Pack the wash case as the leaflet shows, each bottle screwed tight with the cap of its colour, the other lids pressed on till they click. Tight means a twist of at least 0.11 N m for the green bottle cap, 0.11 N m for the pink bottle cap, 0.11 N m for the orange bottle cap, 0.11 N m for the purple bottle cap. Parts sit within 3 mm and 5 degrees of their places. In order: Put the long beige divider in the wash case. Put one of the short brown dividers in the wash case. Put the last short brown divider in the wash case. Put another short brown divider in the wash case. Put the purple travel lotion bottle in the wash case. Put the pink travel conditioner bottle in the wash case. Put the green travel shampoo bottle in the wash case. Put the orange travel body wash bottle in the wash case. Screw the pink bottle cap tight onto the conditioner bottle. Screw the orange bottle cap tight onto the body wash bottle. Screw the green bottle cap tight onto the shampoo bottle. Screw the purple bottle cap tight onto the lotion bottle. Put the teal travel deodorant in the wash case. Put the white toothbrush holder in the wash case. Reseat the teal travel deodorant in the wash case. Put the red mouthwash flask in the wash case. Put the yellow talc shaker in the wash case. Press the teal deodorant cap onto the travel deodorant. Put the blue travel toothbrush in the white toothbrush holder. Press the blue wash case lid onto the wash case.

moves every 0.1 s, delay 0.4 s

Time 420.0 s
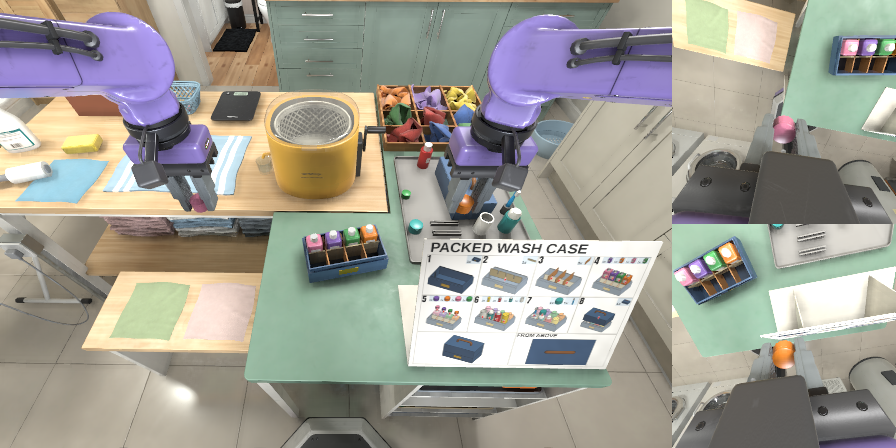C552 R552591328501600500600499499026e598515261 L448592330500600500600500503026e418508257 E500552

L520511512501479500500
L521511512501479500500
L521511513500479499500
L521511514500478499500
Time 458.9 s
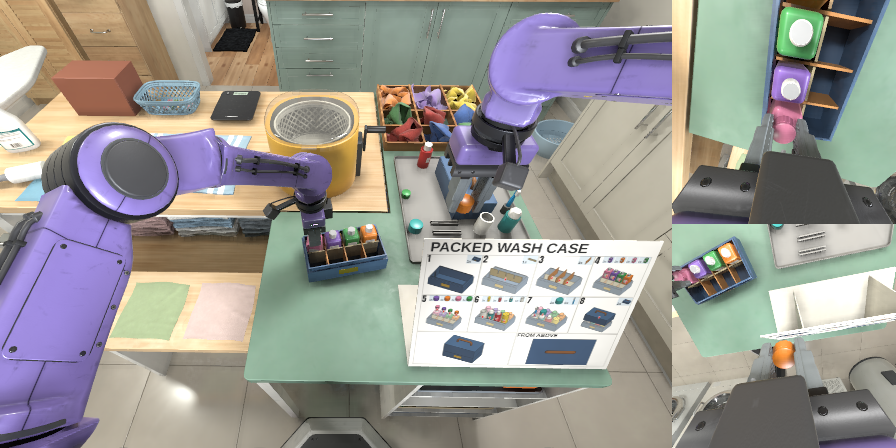C552 R552591328501600500600499499026e597515261 L488656358500600500516501401027e446553304 E500552

hold
hold
hold
hold
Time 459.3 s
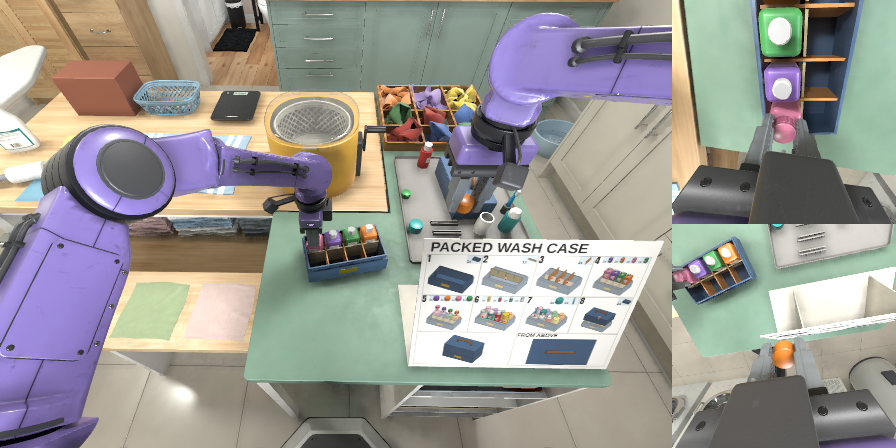C552 R552591328501600500600499499026e597515261 L488656359500600500499500400027e445554304 E500552

hold
L500500500500502500500
L500501500500505500500
L500502500500507500500
L500503500500508500500
L500503500500509500500
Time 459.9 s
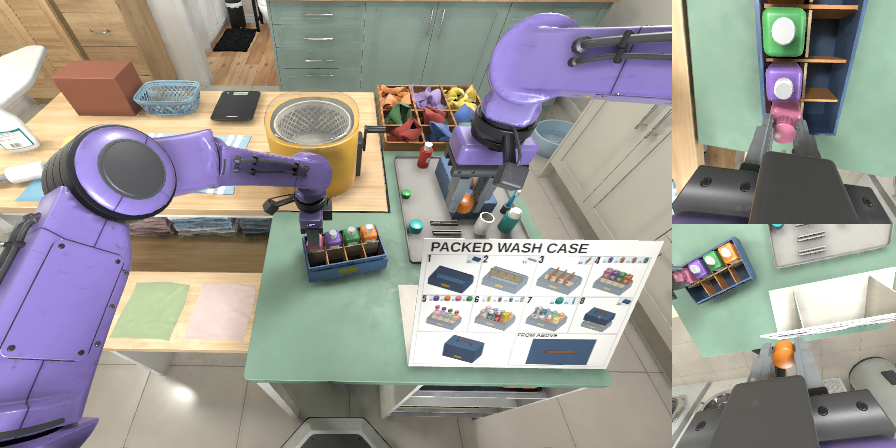C552 R552591328501600500600499499026e597515261 L488656359500600500503500400027e445554304 E500552

L500502500500509500500
L500502500500508500500
L500500501500498500500
hold
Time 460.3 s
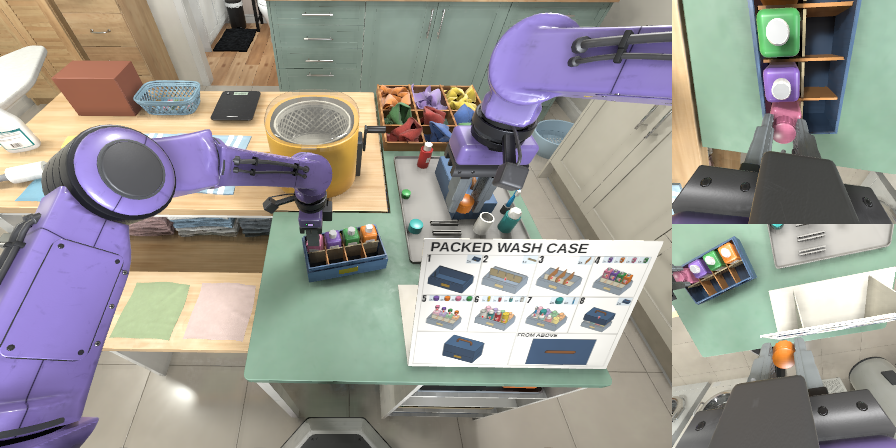C552 R552591328501600500600499499026e597515261 L488656359500600500497500400027e445554304 E500552

hold
hold
hold
L500500500500497500500
